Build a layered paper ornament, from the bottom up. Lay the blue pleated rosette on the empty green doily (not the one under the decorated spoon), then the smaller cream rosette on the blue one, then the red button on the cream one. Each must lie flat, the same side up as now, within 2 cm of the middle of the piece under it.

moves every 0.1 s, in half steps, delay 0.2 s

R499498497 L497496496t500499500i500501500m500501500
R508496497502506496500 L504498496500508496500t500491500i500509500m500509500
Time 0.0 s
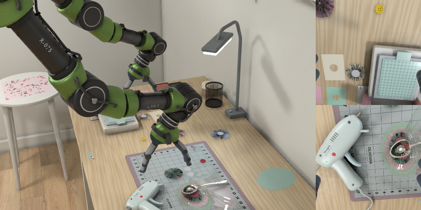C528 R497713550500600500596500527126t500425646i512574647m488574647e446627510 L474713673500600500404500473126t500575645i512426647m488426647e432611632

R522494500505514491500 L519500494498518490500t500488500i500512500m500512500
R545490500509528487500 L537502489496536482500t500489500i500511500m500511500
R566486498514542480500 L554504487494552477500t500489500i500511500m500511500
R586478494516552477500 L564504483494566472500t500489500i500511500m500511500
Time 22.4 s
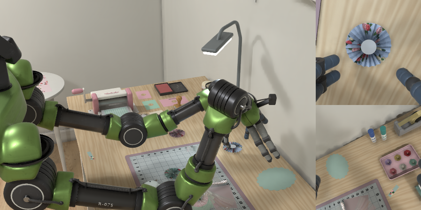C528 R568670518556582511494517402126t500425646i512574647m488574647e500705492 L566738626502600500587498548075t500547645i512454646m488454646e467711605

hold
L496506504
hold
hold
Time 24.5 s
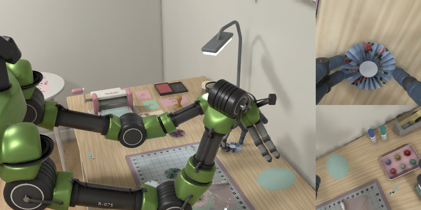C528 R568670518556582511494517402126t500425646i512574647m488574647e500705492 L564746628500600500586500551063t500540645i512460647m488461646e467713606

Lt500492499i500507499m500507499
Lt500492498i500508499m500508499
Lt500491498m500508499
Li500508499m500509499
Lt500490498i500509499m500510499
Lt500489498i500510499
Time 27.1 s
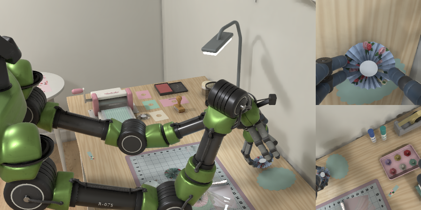C528 R568670518556582511494517402126t500425646i512574647m488574647e500705492 L586737586528596498594473520054t500535645i512464647m488464647e470707587

L516498459499502497500
hold
hold
hold
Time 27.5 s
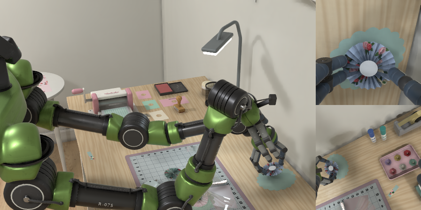C528 R568670518556582511494517402126t500425646i512574647m488574647e500705492 L591737577529596498594472519054t500535645i512464647m488464647e472698583

hold
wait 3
L494498504
hold
hold
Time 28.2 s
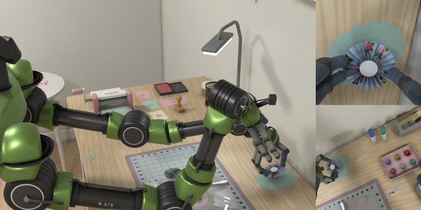C528 R568670518556582511494517402126t500425646i512574647m488574647e500705492 L591737576530595498594471519054t500535645i512464647m488464647e472697583

hold
L496510503
L497524505
L497530505
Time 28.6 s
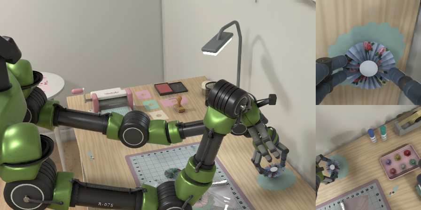C528 R568670518556582511494517402126t500425646i512574647m488574647e500705492 L591737577530596498594471519054t500535645i512464647m488464647e472698583

L496528504m500511498
Lt500492499i500507499m500507499
L495508502t500501500i500501499m500501499
Lt500506501i500496500m500496500
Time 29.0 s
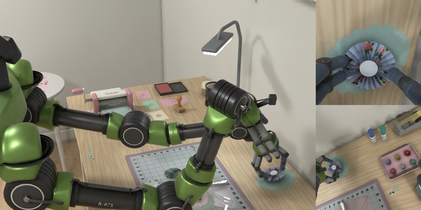C528 R568670518556582511494517402126t500425646i512574647m488574647e500705492 L591742577529596498594471519054t500535645i512464647m488464647e472699583

Lt500507501m500495500
Lt500506500
Lt500502500m500498500
hold
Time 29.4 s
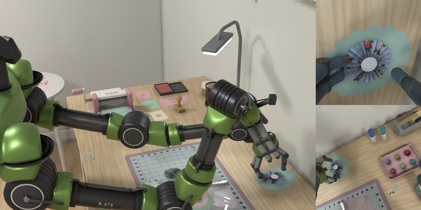C528 R568670518556582511494517402126t500425646i512574647m488574647e500705492 L591742577530596498594471519065t500542646i512460647m488460647e472699583

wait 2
L493486501
L489474504498498499500
L477462515
L463458528499494502500
L450466546498484508500t500496500i500503500m500503500
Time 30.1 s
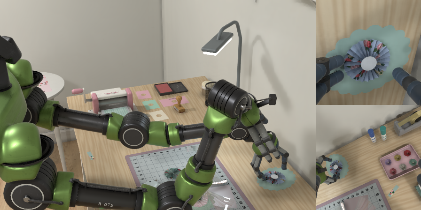C528 R568670518556582511494517402126t500425646i512574647m488574647e500705492 L591740577530595498594471519065t500542646i512460647m488460647e471701583

L442478556497474514500t500498500i500502500
L439488563495464518500t500495499i500504499m500504499
L438496565496460521500t500500499i500501500m500501500
L439498563496458521500t500501500
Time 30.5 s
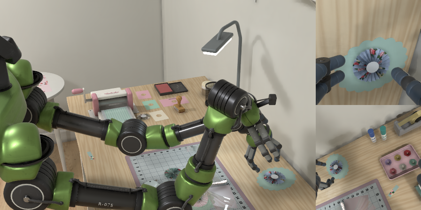C528 R568670518556582511494517402126t500425646i512574647m488574647e500705492 L584736584526597499593475528060t500539646i512462647m488462647e469709586

L439498563495458522500
L441498564495458522500i500499500
L441500564495458522500
L441500564496460521500
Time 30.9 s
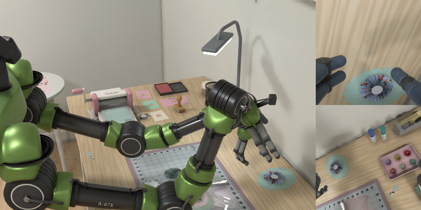C528 R568670518556582511494517402126t500425646i512574647m488574647e500705492 L574735594515599501586486549060t500540645i512462647m488462647e468711589

L442498562495462520500
L446498558496470516500
L453500548
L469500531499490506500
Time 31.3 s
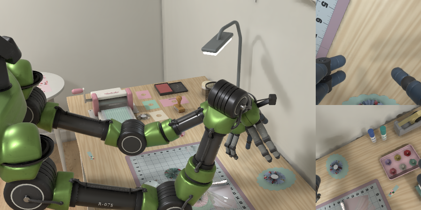C528 R568670518556582511494517402126t500425646i512574647m488574647e500705492 L565736604504600500574497567061t500540645i512462647m488462647e468711593

L482500518
hold
hold
hold
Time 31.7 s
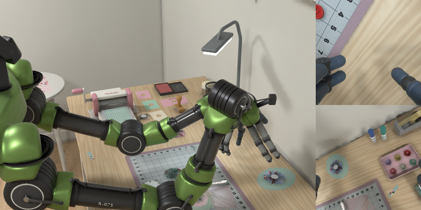C528 R568670518556582511494517402126t500425646i512574647m488574647e500705492 L560736609500600500570500571061t500540645i512462647m488462647e467713595

hold
hold
hold
L498498499
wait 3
L497500501
R497500501e497500501 Le500492500
Re495500502 Le497488501
Re491498500 Le496482500
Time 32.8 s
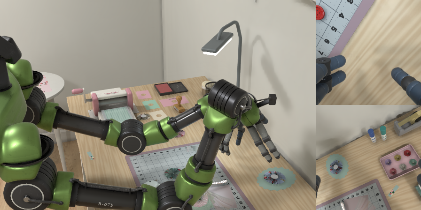C528 R568670518556582511494517402126t500425646i512574647m488574647e500705492 L560736609500600500570500572061t500540645i512462647m488462647e468713594

Re489498499 L497500501e496480500
Re488496501 Le494476499
Re487494500 Le493474501
Re484494501 Le493470501
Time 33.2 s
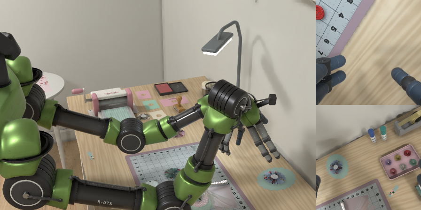C528 R568670518556582511494517402126t500425646i512574647m488574647e498705492 L560736609500600500570500572061t500540645i512462647m488462647e467710594

Re482492500 Le491468500
Re480492499 Le491466500
Re480490499 Le491464500
Re478490500 Le491462500
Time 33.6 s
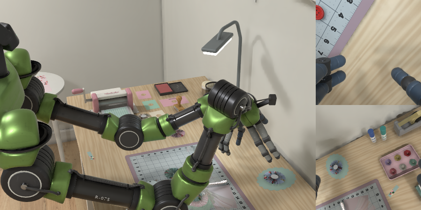C528 R568670518556582511494517402126t500425646i512574647m488574647e496703492 L560736609500600500570500572061t500540645i512462647m488462647e465706594

Re478488500 Le493460501
Re478488500 Le493458501
Re476486499 Le493458501
Re476486499 Le494456499
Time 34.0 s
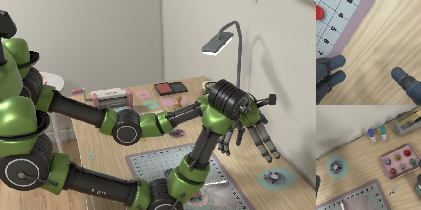C528 R568670518556582511494517402126t500425646i512574647m488574647e492702492 L560736609500600500570500572061t500540645i512462647m488462647e464700594

Re476484499 Le494454499
Re476482499 L497498501e496452500
Re474482498 Le496450500
Re476482499 Le497454501
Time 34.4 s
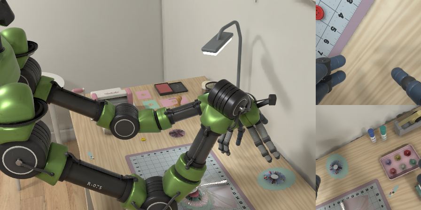C528 R568670518556582511494517402126t500425646i512574647m488574647e489699491 L560736609500600500570500572061t500540645i512462647m488462647e462694594

R497498501e480484499 Le498460499
R497496501e485486499 L496498500e500466500
Re488488501 L497496501e500472500
Le502478501
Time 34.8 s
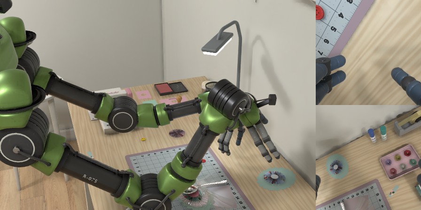C528 R568670518556582511494517402126t500425646i512574647m488574647e485697491 L560736609500600500570500572061t500540645i512462647m488462647e461688594

hold
hold
hold
L494496504
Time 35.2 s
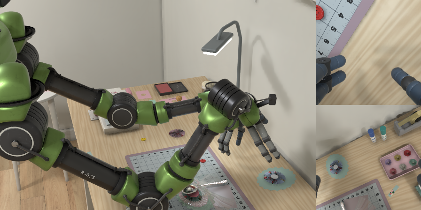C528 R568670518556582511494517402126t500425646i512574647m488574647e484696491 L560736609500600500570500572061t500540645i512462647m488462647e461686594

L480498517
L462498535
L441498560500496500500
L422500579500490500500
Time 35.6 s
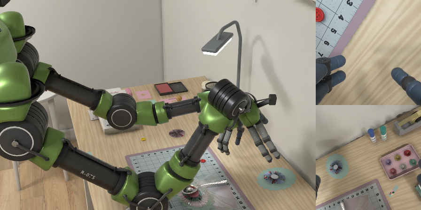C528 R568670518556582511494517402126t500425646i512574647m488574647e484696491 L558736611500600500570500571061t500540645i512462647m488462647e459689595

L408500593500482500500
L401500598500476500500
L398500601500472500500
L398500601500470500500
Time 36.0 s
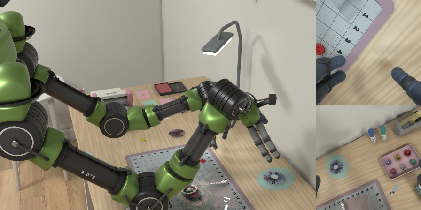C528 R568670518556582511494517402126t500425646i512574647m488574647e484696491 L543736627501600500563500578061t500540645i512462647m488462647e450701601

L397500602499468502500
L399500601501466503500
L399500601501466503500
L399500601501466503500
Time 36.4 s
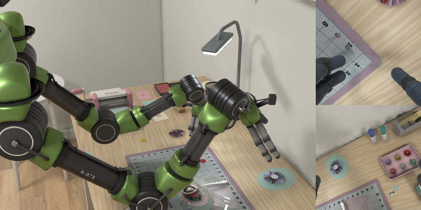C528 R568670518556582511494517402126t500425646i512574647m488574647e484696491 L529736641501600500550500587061t500540645i512462647m488462647e441709607

L397500602500468500500
L398500601500468500500
L398500601500468500500
L399500601502466501500
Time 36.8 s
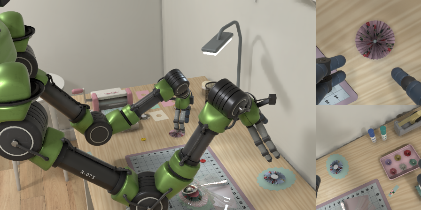C528 R568670518556582511494517402126t500425646i512574647m488574647e484696491 L513737658501600500533500594061t500540645i512462647m488462647e432714612

L399500601501466503500
L399500601501466503500
L398500601500468500500
L398502601500470500500
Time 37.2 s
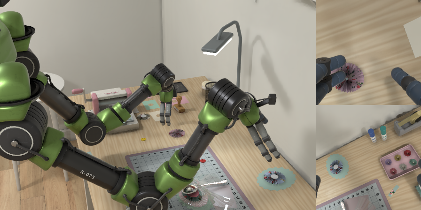C528 R568670518556582511494517402126t500425646i512574647m488574647e484696491 L498737674500600500515500599061t500540645i512462647m488462647e426716618

L401508598500476500500
L409514591502484501500
L428522571
L449528548502496501500
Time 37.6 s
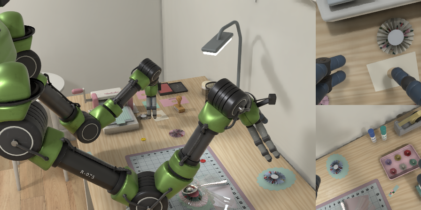C528 R568670518556582511494517402126t500425646i512574647m488574647e484696491 L481738692500600500500500600061t500540645i512462647m488462647e420717624

L471524526
L486514511
hold
hold
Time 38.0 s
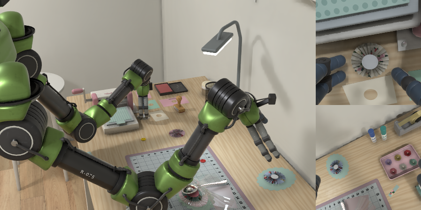C528 R568670518556582511494517402126t500425646i512574647m488574647e484696491 L476742696500600500499500600061t500540645i512462647m488462647e416719625

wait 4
L499498497
hold
hold
L496506498
L496514498
L496520498
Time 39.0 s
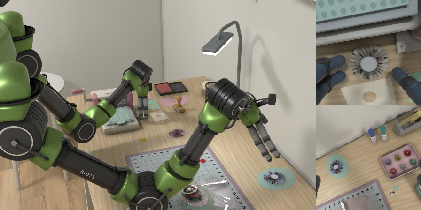C528 R568670518556582511494517402126t500425646i512574647m488574647e484696491 L476742696500600500499500600061t500540645i512462647m488462647e416719625

L496518498
L498512499
hold
hold
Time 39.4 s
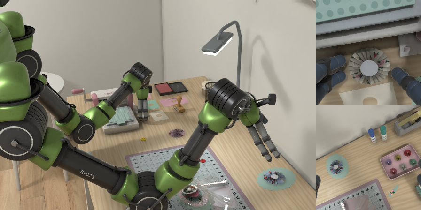C528 R568670518556582511494517402126t500425646i512574647m488574647e484696491 L475746696500600500499500600061t500540645i512462647m488462647e415719624

Lt500496500i500504500m500504500
Lt500495500i500505500m500505500
Lt500495500i500505500m500505500
Lt500495500i500505500m500505500
Lt500495500i500505500m500505500
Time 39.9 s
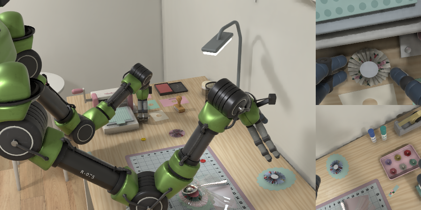C528 R568670518556582511494517402126t500425646i512574647m488574647e484696491 L475746696500600500499500600054t500536646i512465647m488465647e415719624

Lt500499500i500505500m500501500
Lt500496499i500503499m500503499
Lt500495499i500503499m500504499
Lt500494499i500504499m500505499
Lt500494499m500505499
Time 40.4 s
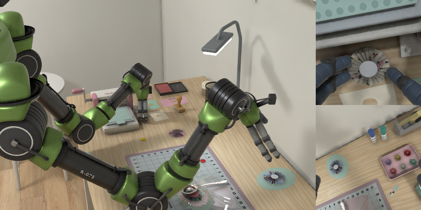C528 R568670518556582511494517402126t500425646i512574647m488574647e484696491 L475746696500600500499500600044t500531645i512470646m488470646e415719624

Lt500494499i500505499m500505499
Lt500495499i500505499m500505499
Lt500494498i500506499m500506499
Lt500493498m500507499
Lt500492498i500507499
Lt500491498i500508499m500508499
hold
Lt500489497i500509498m500509498
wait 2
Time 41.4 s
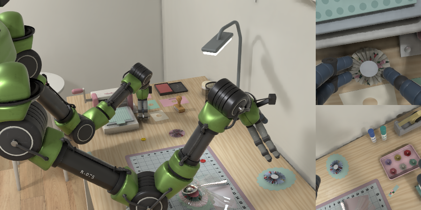C528 R568670518556582511494517402126t500425646i512574647m488574647e484696491 L475745696500600500499500600040t500528644i512471646m488471646e415719624

L498500499500500500500
hold
L498498499
hold
hold
hold
hold
hold
L498496499
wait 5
L498486499
L502472496
L515460483
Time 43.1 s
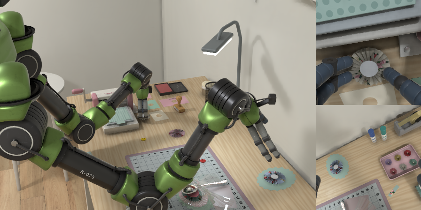C528 R568670518556582511494517402126t500425646i512574647m488574647e484696491 L475745696500600500499500600040t500528644i512471646m488471646e415719624

L531456464500502500500
L555464440500508500500
L575472419500514500500
L590484407500522500500
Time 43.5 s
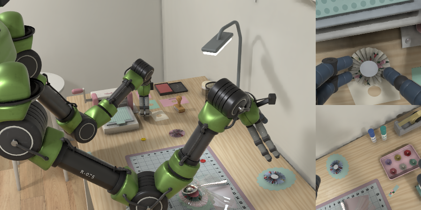C528 R568670518556582511494517402126t500425646i512574647m488574647e484696491 L480739692500600500500500600040t500528644i512471646m488471646e418718624

L596490399500528500500
L599494398498532499500
L600496396498532499500
L600496396498532499500
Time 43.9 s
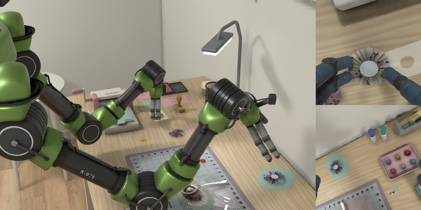C528 R568670518556582511494517402126t500425646i512574647m488574647e484696491 L495737677500600500514500599040t500528644i512471646m488471646e424717619

L598496395500532500500
L598496395500534500500
L598498395500534500500
L600496396498534499500
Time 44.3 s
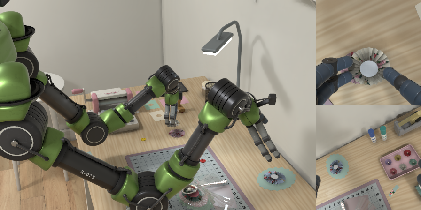C528 R568670518556582511494517402126t500425646i512574647m488574647e484696491 L511737660499600500531500595040t500528644i512471646m488471646e431714613

L600496396499532497500
L600496396499532497500
L600496396499532497500
L598498395500534500500
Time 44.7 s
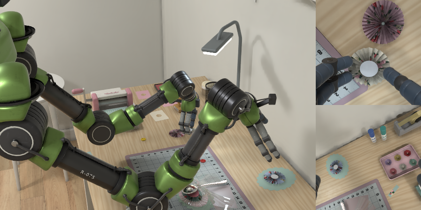C528 R568670518556582511494517402126t500425646i512574647m488574647e484696491 L527736643500600500548500588040t500528644i512471646m488471646e440709607

L598496395500534500500
L598496395499530497500
L596496399499526497500
L587496407499518497500
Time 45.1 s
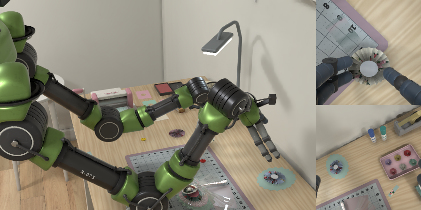C528 R568670518556582511494517402126t500425646i512574647m488574647e484696491 L543736627499600500564501577040t500528644i512471646m488471646e449701601

L576496420
L559496436499506497500
L544496453
L526496471
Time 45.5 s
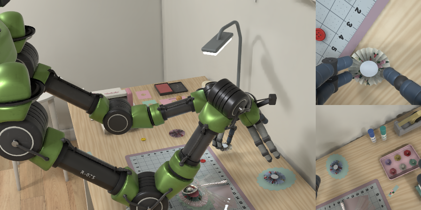C528 R568670518556582511494517402126t500425646i512574647m488574647e484696491 L557736613499600500569501572040t500528644i512471646m488471646e458690596

hold
hold
hold
hold
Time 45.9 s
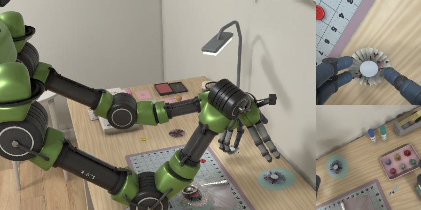C528 R568670518556582511494517402126t500425646i512574647m488574647e484696491 L560736609500600500570500571040t500528644i512471646m488471646e461686594

hold
hold
hold
L496498503
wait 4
Re506502501 Le504500500
R497496501e510504503 Le504508500
Re514506503 L497496501e506514501
